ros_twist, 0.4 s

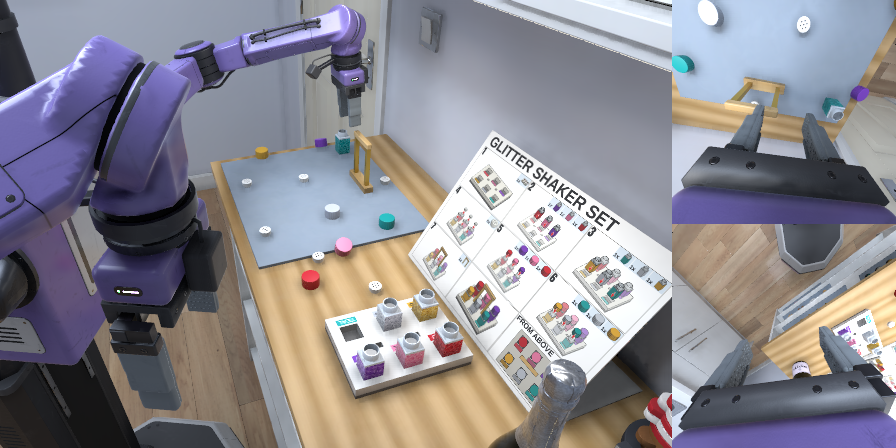R 334 -261 323, 0 0 -100, 0 100 0, 94. L 426 581 173, 8 2 -100, -43 90 -1, 54. Base. Camera 490 -527 654, -7 81 -59, 100 9 1

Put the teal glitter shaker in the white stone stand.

right_twist: {linear: {x: 0.000, y: 0.000, z: 0.000}, angular: {x: 0.00, y: 0.00, z: 0.00}}
right_gripper: {position: 0.094}
left_twist: {linear: {x: -0.037, y: 0.202, z: -0.081}, angular: {x: -0.05, y: 0.10, z: 0.01}}
left_gripper: {position: 0.055}
cmd_vel: {linear: {x: 0.000, y: 0.000}, angular: {z: 0.000}}
